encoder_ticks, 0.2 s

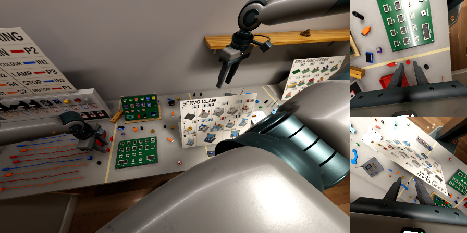R joints 8 116 -12 128 110 -72 30, 376 -493 333, 0 0 -100, 0 100 0, 50. L joints 94 30 -126 108 -98 57 -41, 542 160 56, 0 0 -100, -87 50 0, 34. Torso joints 783. Base. Head -33 54. Camera 116 -42 699, 49 -32 -81, -55 -84 0
2143,3371,1911,3499,3295,1227,2387,50,3112,2389,620,3273,934,2696,1582,34,783,0,0,2048,1672,2662

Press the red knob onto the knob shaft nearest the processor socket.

2142,3371,1912,3499,3295,1227,2387,50,3082,2380,615,3248,912,2681,1582,34,783,0,0,2048,1672,2662
